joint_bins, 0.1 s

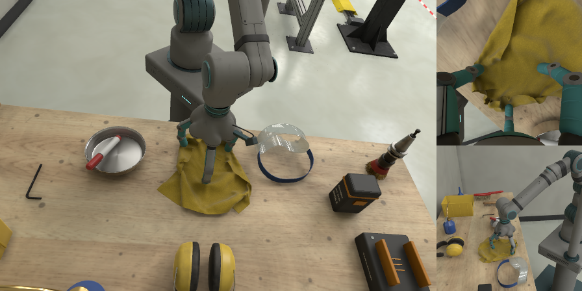R joints -63 -5 29 102 0 55 78, 290 375 18, 0 -1 -100, 97 -26 0, 127, tips 0 -70 179, 65 38 178, -65 37 179. Camera 666 662 654, -52 -36 -78, -70 70 15

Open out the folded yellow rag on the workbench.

128 127 128 129 128 128 128 189 128 128 128 128 128 128 128 128 128
